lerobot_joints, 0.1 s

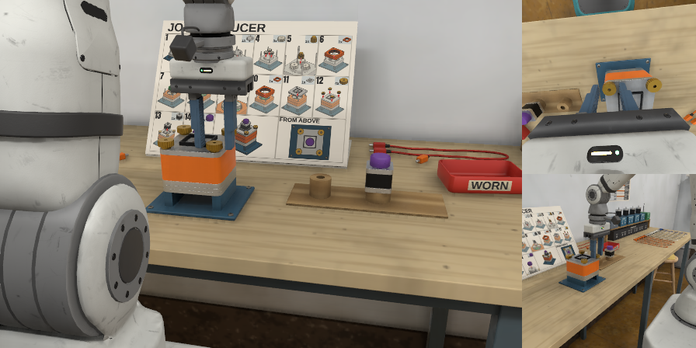R joints -1 8 122 0 51 1, 461 9 119, 0 0 -100, 0 100 0, 36. Torso joints 405. Base. Camera -222 -220 334, 91 21 -35, 22 -97 -1
{"j1.pos": -1.2, "j2.pos": 7.5, "j3.pos": 121.6, "j4.pos": 0.1, "j5.pos": 51.0, "j6.pos": 1.1, "grip.pos": 32, "t1.pos": 405.0, "forward.pos": 0.0, "left.pos": 0.0, "turn_left.pos": 0.0}

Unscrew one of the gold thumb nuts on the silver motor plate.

{"j1.pos": -1.4, "j2.pos": 7.5, "j3.pos": 121.6, "j4.pos": -0.2, "j5.pos": 50.9, "j6.pos": 1.5, "grip.pos": 29, "t1.pos": 405.0, "forward.pos": 0.0, "left.pos": 0.0, "turn_left.pos": 0.0}
